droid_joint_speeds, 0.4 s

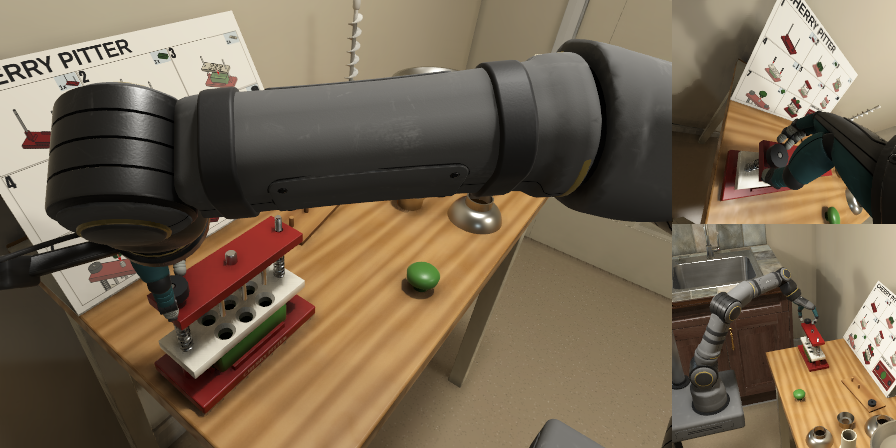R joints 4 21 44 83 -51 76 84, 510 160 150, -1 0 -100, 80 -60 -1, 40, tips 13 13 104, 20 65 105, 5 66 105. Torso joints 388. Base. Camera 230 303 456, 45 -64 -62, -79 -61 5

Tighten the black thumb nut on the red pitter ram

[0.87, -0.29, 0.35, 0.32, 1.15, -0.99, -2.25, 0.43, 0.001, 0.009, 0.000, 0.000, 0.000, 0.000, 0.000, 0.000, 0.000, 0.000, 0.000, 0.000, 0.000]
